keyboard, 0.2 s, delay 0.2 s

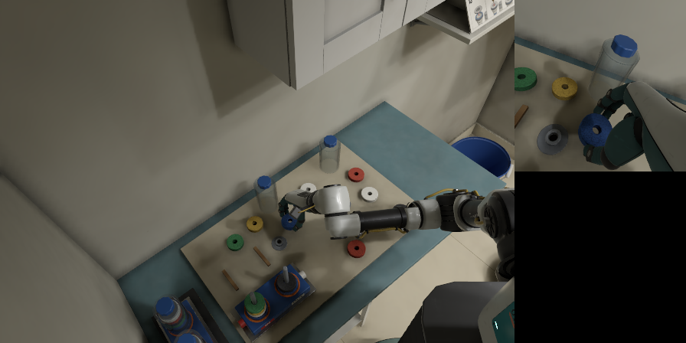R -23 1042 592, -27 95 -16, -50 0 86, 44, tips 15 16 124, 23 74 125, 6 74 125, -10 40 63, -21 39 58. Base. Camera 1965, -9 80 60, 99 12 0

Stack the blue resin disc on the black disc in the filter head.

> a3 r30 s35 q8 x15 ring 0 0 -3
